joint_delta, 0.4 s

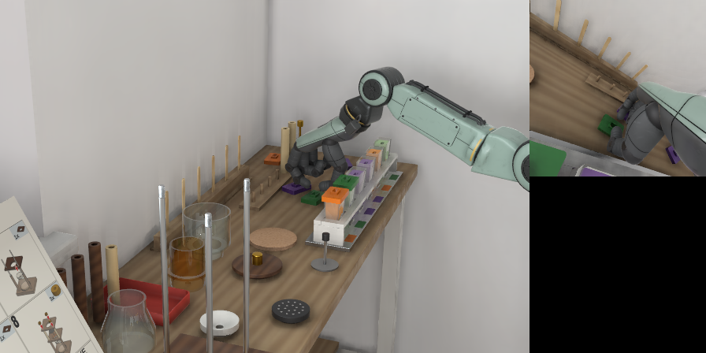R joints -34 4 105 4 -72 -6, 494 316 21, 0 0 -100, 77 64 0, 8, tips 22 37 129, 24 76 131, 8 52 90, -13 49 79. Torso joints 653. Base. Camera -1054 955 681, 88 -30 -35, -32 -95 1

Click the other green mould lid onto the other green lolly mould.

R500498487500516499501t500500500i500500500m500500500r500500499 B500500500
